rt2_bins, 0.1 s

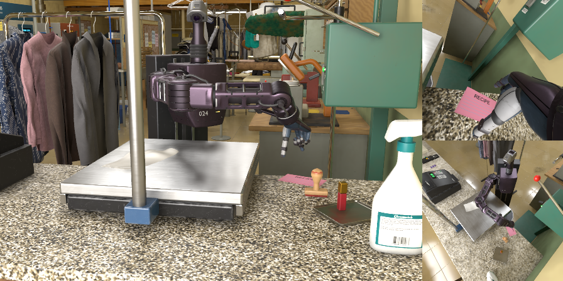R 511 33 1045, -1 0 -100, -18 98 0, 60, tips 13 -10 103, 13 88 104, 5 36 63, -8 34 56, -18 33 49. Camera 1431 -895 1371, -80 55 -22, 57 82 0

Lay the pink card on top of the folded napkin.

0 132 135 119 128 128 128 66 128 128 128 128 128 128 128 128 128 128 128 128 128 128 128
